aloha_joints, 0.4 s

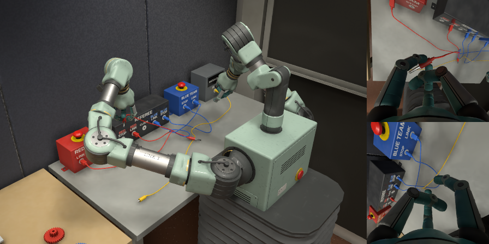R joints 143 -14 139 122 79 49 -112, 504 -335 170, 50 0 -87, -87 0 -50, 33, tips 0 28 102, 20 11 146, -19 12 147. L joints 104 39 -71 94 140 -122 -121, 540 177 263, 24 -21 -95, 71 -63 32, 19, tips 0 -28 101, 12 -3 147, -12 -4 147. Torso joints 276. Base. Camera -485 952 1027, 58 -62 -53, -73 -69 1
[1.809, 0.684, -1.242, 1.642, 2.441, -2.123, -2.120, 0.14, 0.000, -0.028, 0.101, 0.012, -0.003, 0.147, -0.012, -0.004, 0.147, 2.493, -0.249, 2.428, 2.127, 1.376, 0.862, -1.947, 0.23, 0.000, 0.028, 0.102, 0.020, 0.011, 0.146, -0.019, 0.012, 0.147, 0.276, 0.000, 0.000, 0.000]

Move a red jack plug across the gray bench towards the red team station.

[1.819, 0.802, -1.217, 1.613, 2.523, -2.196, -2.238, 0.03, 0.000, -0.028, 0.101, -0.001, -0.002, 0.141, 0.001, -0.002, 0.141, 2.493, -0.250, 2.428, 2.127, 1.376, 0.862, -1.946, 0.23, 0.000, 0.028, 0.102, 0.019, 0.011, 0.145, -0.019, 0.012, 0.146, 0.276, 0.000, 0.000, 0.000]
